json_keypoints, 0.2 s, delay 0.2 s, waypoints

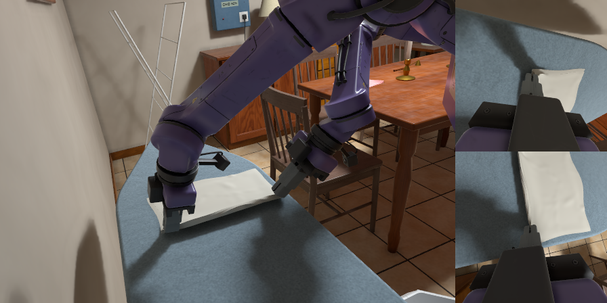R 456 249 918, 59 27 -76, 65 -72 25, 2. L 629 410 915, 32 -5 -95, 65 -71 26, 2. Camera 292 807 1296, 40 -81 -43, -91 -40 -11
{"right": {"points": [385.6, 217.1, 1009.9, 449.2, 257.2, 915.7, 463.4, 241.5, 921.2]}, "left": {"points": [590.6, 415.4, 1028.0, 636.4, 402.0, 917.4, 622.1, 417.7, 911.7]}}

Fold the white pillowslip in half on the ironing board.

{"right": {"points": [376.4, 227.8, 997.7, 439.6, 268.7, 903.6, 454.3, 252.6, 909.2]}, "left": {"points": [580.9, 425.8, 1015.1, 627.3, 411.9, 904.6, 611.5, 429.2, 898.5]}}
